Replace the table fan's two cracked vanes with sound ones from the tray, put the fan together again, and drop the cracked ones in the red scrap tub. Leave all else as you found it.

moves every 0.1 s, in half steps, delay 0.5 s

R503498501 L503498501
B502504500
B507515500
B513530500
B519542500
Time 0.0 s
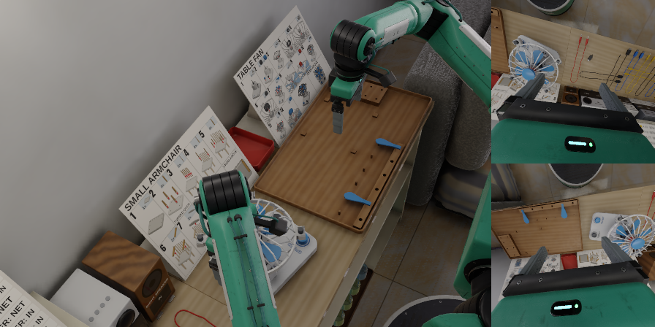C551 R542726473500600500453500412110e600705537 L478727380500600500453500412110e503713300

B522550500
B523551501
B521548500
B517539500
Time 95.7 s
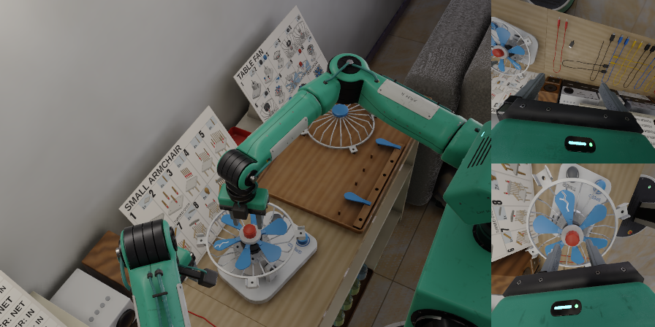C551 R478773430501600500597499477050e545716495 L449727357500600500453500412110e474712277

hold
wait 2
R503500501
R503506501
R501512502
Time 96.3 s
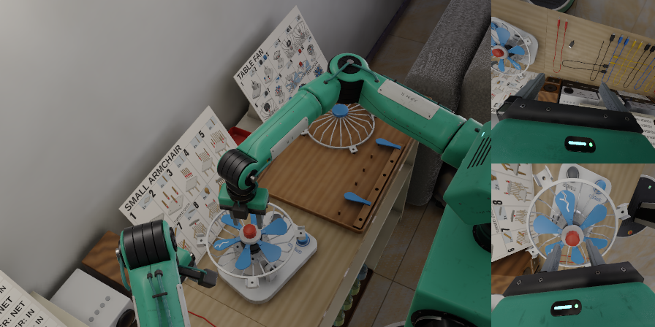C551 R478773430501600500597499477050e545716495 L449727357500600500453500412110e474712277

R501518502500500500503
R501524502
R501528502500500500496
R503526501
R503522501
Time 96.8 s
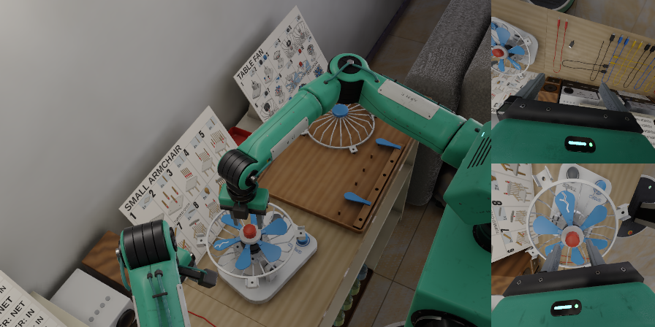C551 R478774430501600500597499477050e545717495 L449727357500600500453500412110e474712277

R503514501
R503508501
R503504501
hold
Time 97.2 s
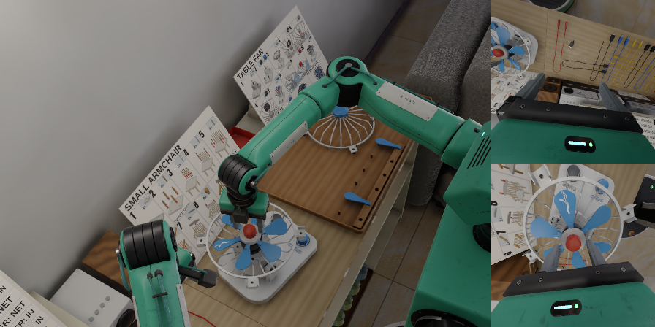C551 R478780431501600500597499477046e544720495 L449727357500600500453500412110e474712277

hold
hold
R504498500501500502493
R506498499501500502460
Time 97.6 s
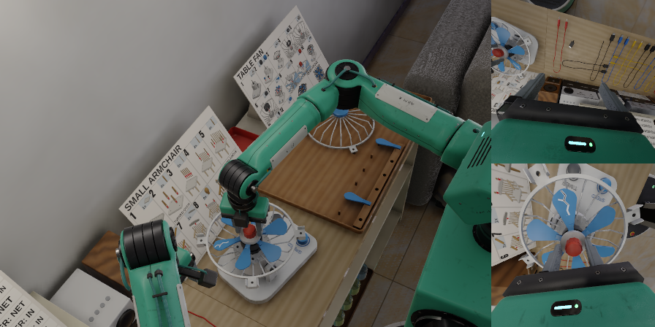C551 R478783431501600500597499477046e544721495 L449727357500600500453500412110e474712277

R504498500500500500461
hold
hold
hold
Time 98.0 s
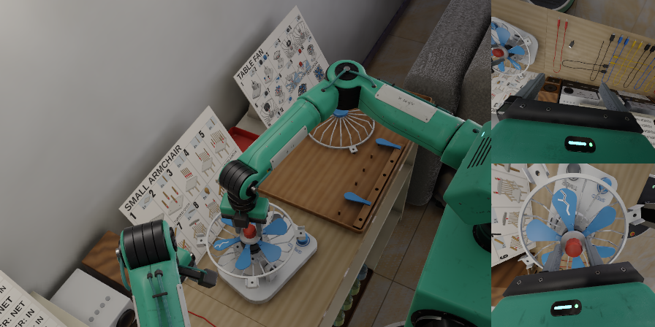C551 R478783430500600500597500477039e544721495 L449727357500600500453500412110e474712277

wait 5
R504498500500494500500
R504498500500488500500
R504498500500484500500
R504498500500480500500
R504498500500480500500
R504498500500480500500
R504498500500480500500
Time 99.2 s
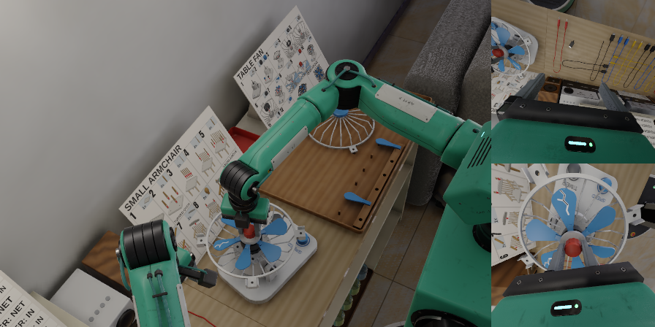C551 R478783430500600500598500479033e544721495 L449727357500600500453500412110e474712277

R504498500500480500500
hold
R504498500500494500500
hold
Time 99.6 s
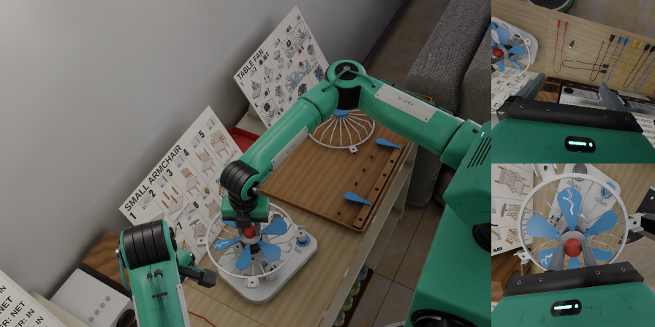C551 R478783430500600500600500492033e544721495 L449727357500600500453500412110e474712277

hold
R504498500500492500500
R504498500500482500500
R504498500500472500500
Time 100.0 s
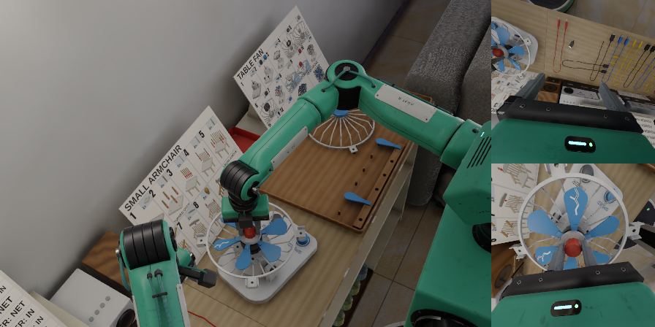C551 R478783430500600500600500502033e544722495 L449727357500600500453500412110e474712277

R504498500500464500500
R504498500500460500500
R504498500500458500500
R504498500500458500500
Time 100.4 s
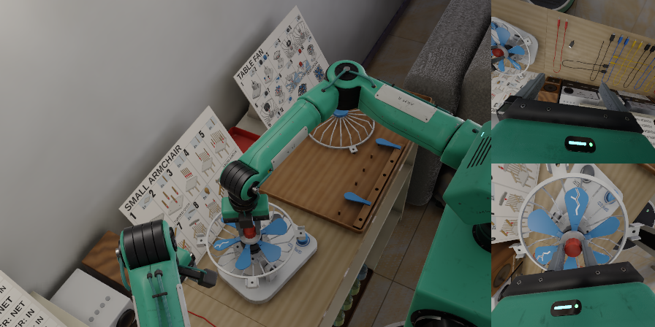C551 R478783430500600500600500506033e544722495 L449727357500600500453500412110e474712277

R504498500500460500500
R504498500500460500500
R504498500499460498500
R504498500499460498500
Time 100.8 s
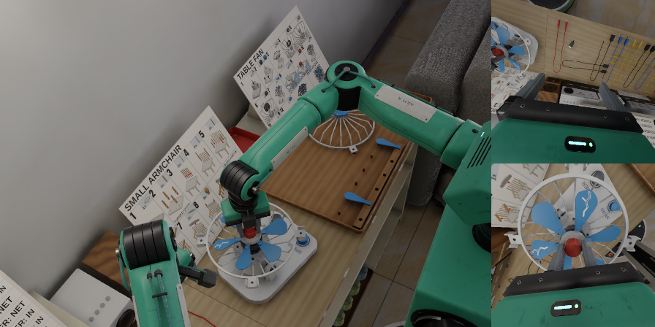C551 R478783430500600500595500531033e544722496 L449727357500600500453500412110e474712277

R504498500500460500500
R504498500500460500500
R504498500500460500500
R504498500500460500500
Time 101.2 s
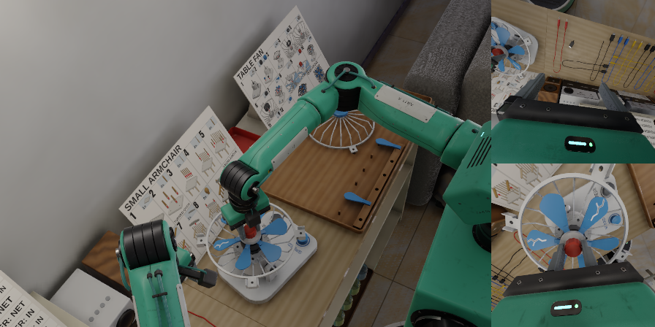C551 R478783430500600500582500558033e544723496 L449727357500600500453500412110e474712277

R504498500500460500500e499498498
R504498500500460500500
R504498500500460500500
R504498500500468500500
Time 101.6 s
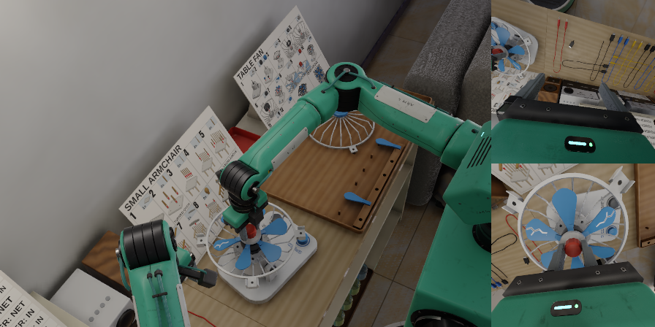C551 R478783430500600500562500578033e544724496 L449727357500600500453500412110e474712277

R504498500500476500500
hold
hold
hold
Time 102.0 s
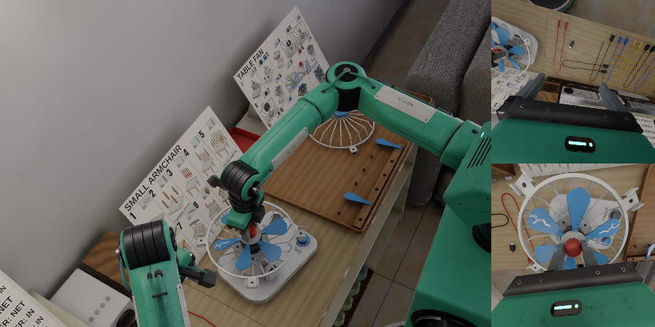C551 R478783430500600500537500593033e544723496 L449727357500600500453500412110e474712277

R504496500
hold
R504494500
R504492500
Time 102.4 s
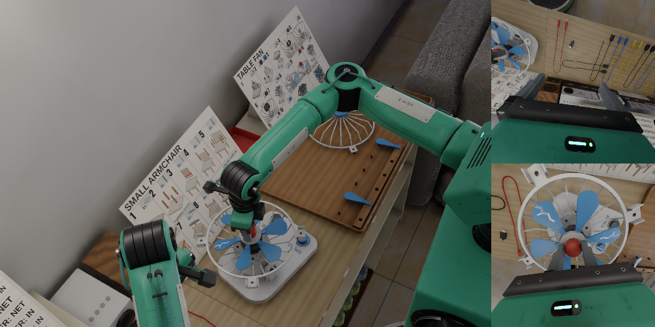C551 R478783430500600500524500597033e544723496 L449728357500600500453500412110e474712277

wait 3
R504490500500492500500
R504490500500482500500
R504490500500472500500
R504490500500466500500
R504490500500464500500
R505490501500462500500
R505490501500462500500
